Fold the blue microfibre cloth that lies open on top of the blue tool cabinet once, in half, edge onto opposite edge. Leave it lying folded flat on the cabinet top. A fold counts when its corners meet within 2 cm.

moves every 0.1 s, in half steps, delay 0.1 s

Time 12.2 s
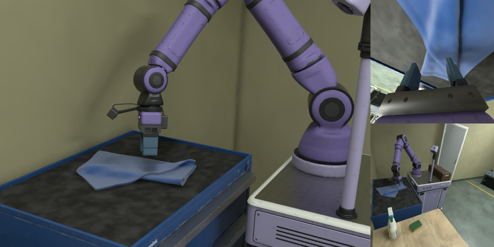C516 R480617560500599485475514596057e543498611

R435510460513468504500
R435514460512468503500
R440520462511468501500
R449524467511472501503
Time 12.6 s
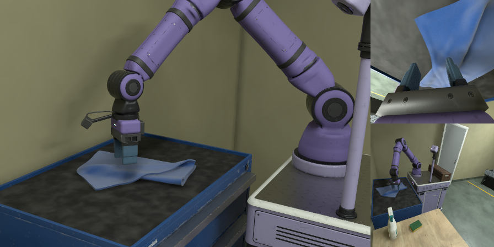C516 R467619552501600494455506589057e535505605

R467524477507478503500
R484522488505484503500
R495512497
hold
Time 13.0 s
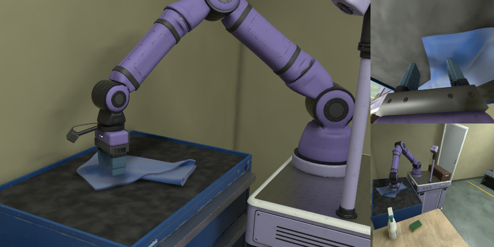C516 R460625548501600500442501581060e527514599

R503498499
R503498499
hold
hold
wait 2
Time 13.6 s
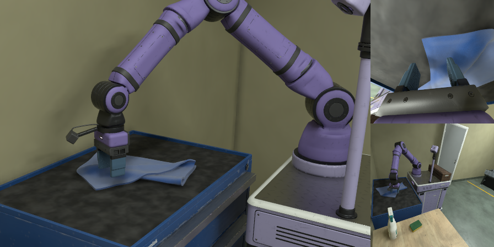C516 R460625548501600500442501581060e527514599

hold
R504496502
hold
R502498501
hold
R501500498502500501464
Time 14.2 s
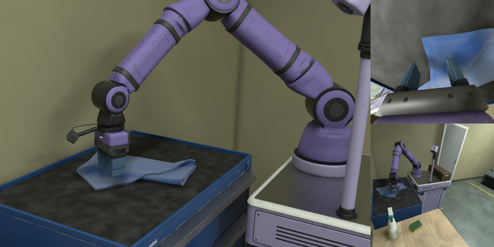C516 R460625548501600500442501581060e527514599

R498508495
R496518489
R495524491499498502500
R496526494
